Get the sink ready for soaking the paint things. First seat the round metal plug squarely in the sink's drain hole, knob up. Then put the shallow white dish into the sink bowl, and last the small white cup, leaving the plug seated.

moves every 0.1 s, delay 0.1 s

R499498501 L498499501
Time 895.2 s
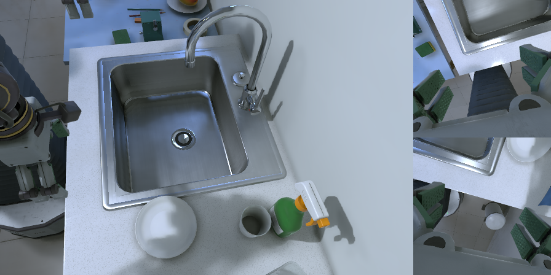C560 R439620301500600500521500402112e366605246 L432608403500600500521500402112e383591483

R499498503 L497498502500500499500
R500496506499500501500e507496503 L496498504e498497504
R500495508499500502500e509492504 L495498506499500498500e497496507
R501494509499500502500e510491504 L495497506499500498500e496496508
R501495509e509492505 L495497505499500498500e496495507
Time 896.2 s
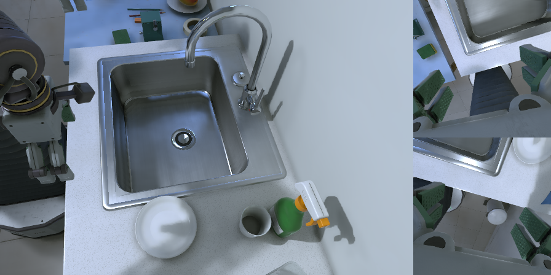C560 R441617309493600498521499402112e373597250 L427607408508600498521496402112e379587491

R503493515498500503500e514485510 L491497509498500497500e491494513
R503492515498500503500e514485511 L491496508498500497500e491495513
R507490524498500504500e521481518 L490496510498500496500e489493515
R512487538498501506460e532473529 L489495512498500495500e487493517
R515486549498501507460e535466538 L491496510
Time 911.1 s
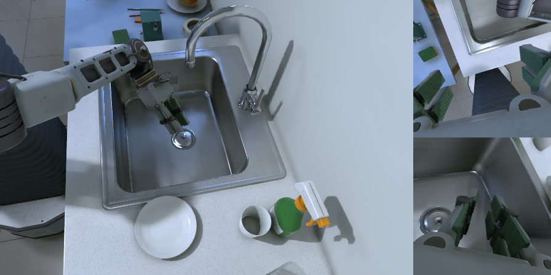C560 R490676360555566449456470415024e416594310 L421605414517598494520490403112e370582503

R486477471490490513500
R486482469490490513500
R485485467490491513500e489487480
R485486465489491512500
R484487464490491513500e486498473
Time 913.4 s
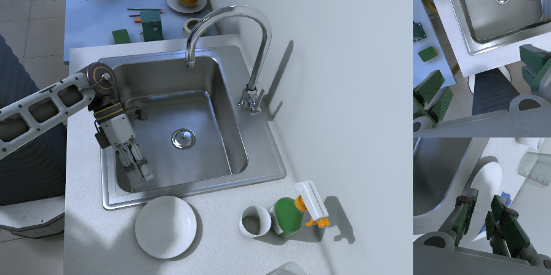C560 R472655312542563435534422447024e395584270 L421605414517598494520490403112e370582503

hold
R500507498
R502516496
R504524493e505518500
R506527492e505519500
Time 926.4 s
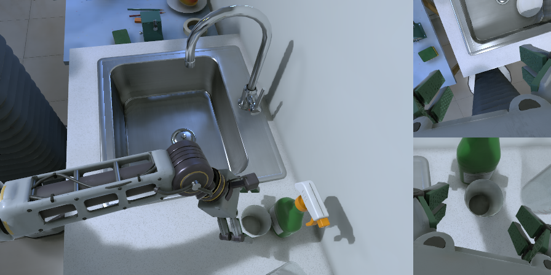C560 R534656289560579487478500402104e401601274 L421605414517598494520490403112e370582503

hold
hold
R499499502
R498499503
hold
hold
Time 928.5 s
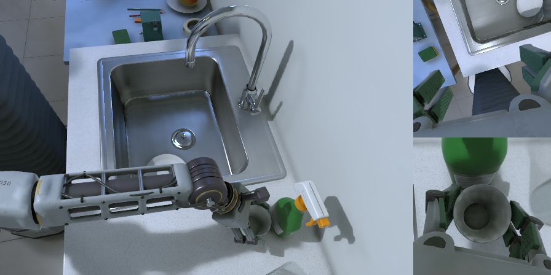C560 R542667287560579487478500402067e407608284 L421605414517598494520490403112e370582503

hold
R498497501
R498492502
R498486501
R498479501
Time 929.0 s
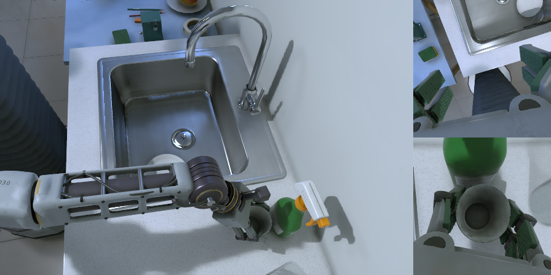C560 R542665287560579487478500402063e407607283 L421605414516598494520490403112e370582503

R497476501
R498478501
R498483501
R498490501
hold
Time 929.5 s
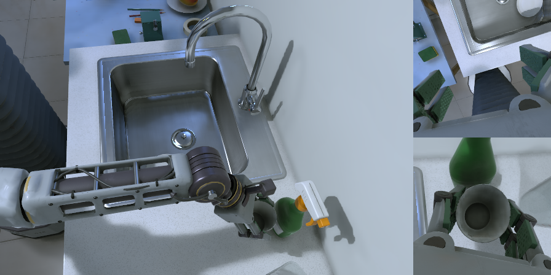C560 R542656287560579487478500402063e406604283 L421605414517598494520490403112e370582503

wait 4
R497497501
hold
hold
hold
R495498509e501498503
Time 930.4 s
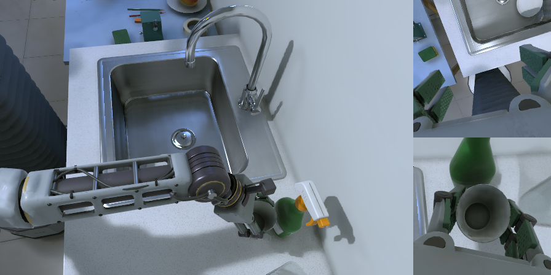C560 R541656287560579487478500402063e406604282 L421605414517598494520490403112e370582503

R491499520e500496500
R486499532e497495497
R482502542
R481502547
R482503549
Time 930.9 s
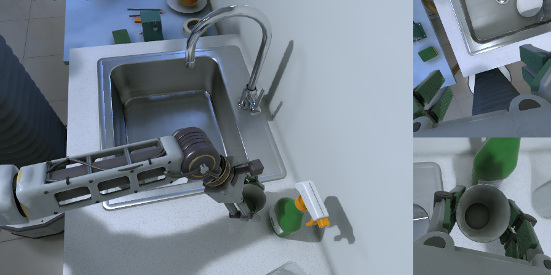C560 R536657299560579487478500402063e404601279 L421605414517598494520490403112e370582503

R481504549
R481505549e507497510
R481506547
R481510545
R483522539
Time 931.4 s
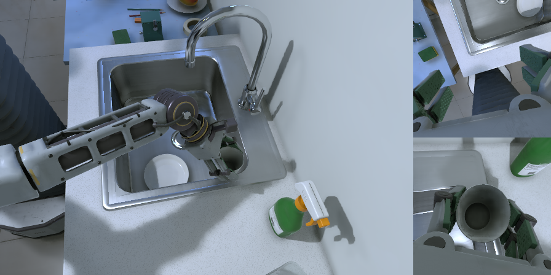C560 R524661328560579487478500402063e406601281 L421605414516598494520490403112e370582503

R486534532
R489543522e510515514
R492546515e508516514
R494547509500499499500e507518513
R494549507
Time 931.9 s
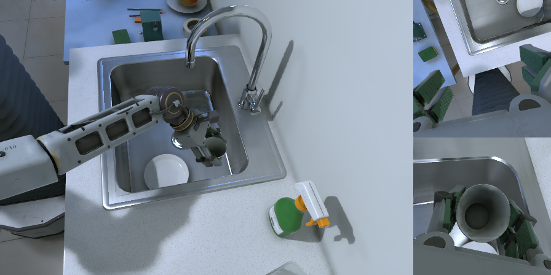C560 R518680340559579487478500402063e408606286 L421605414517598494520490403112e370582503

R495547505
R495545504
R497536502
R498525502e505512514
R498514501
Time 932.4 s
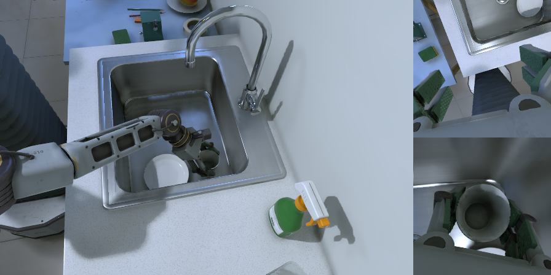C560 R516707343560579487479500402063e410618293 L421605414517598494520490403112e370581503

R499505501500500500528
hold
hold
R499498500
hold
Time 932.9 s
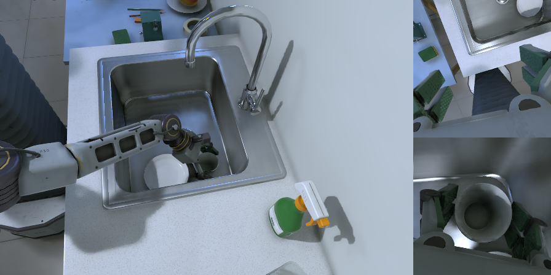C560 R516710343560579487479500402091e411619294 L421605414517598494520490403112e370581503

hold
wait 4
R499498500
R500498500
hold
hold
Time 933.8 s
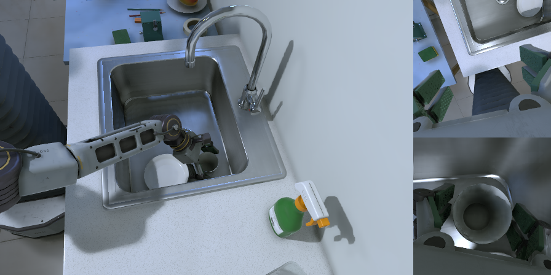C560 R517710343560579487479500402091e411619294 L421605414517598494520490403112e370581503

R498498500
hold
R498494500
R496487501
R494476502
R493465502
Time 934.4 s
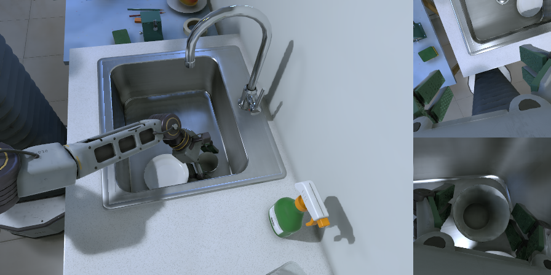C560 R516708343560579487479500402091e410618293 L421605414516598494520490403112e370581503

R491457504500500500520e497483489
R488455506e497481490
R485454507e496482490
R485452509e496480492
R483455509e496481494
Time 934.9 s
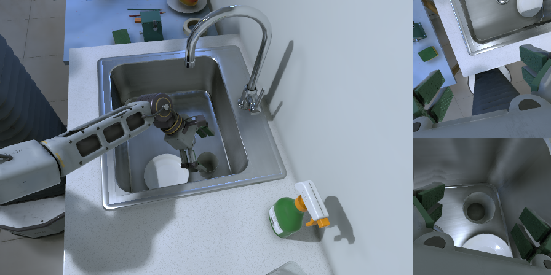C560 R511686345560579488479501402111e408608285 L421605414517598494521490403112e370582503

R483453510
R481456510
R483455510
R485463509
R489473506
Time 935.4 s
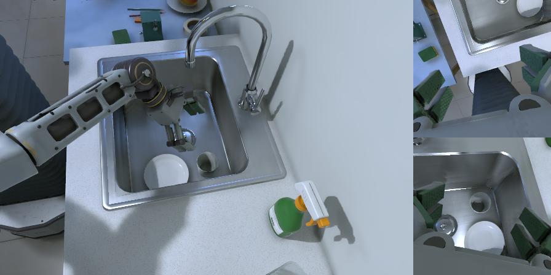C560 R502663349560579488479501402111e404599279 L421605414517598494520490403112e370582503

R493483504
hold
hold
R499498501
hold
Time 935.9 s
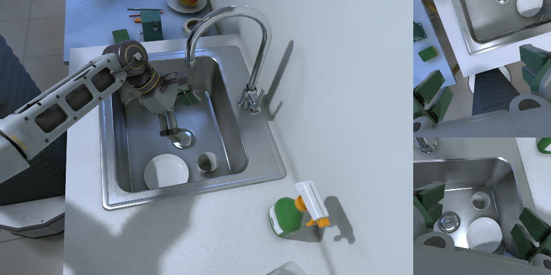C560 R499655351560579488479500402111e403597279 L421605414517598494520490403112e370582503

hold
hold
hold
hold
hold
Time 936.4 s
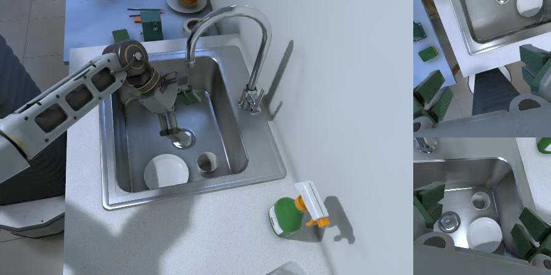C560 R499655351560579488479500402111e403597279 L421605414517598494520490403112e370582503

hold
hold
hold
hold
hold
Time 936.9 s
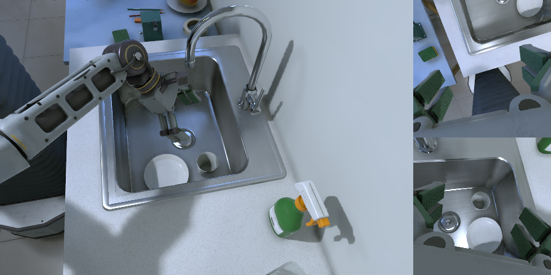C560 R499655351560579488479500402111e403597279 L421605414517598494520490403112e370582503

done
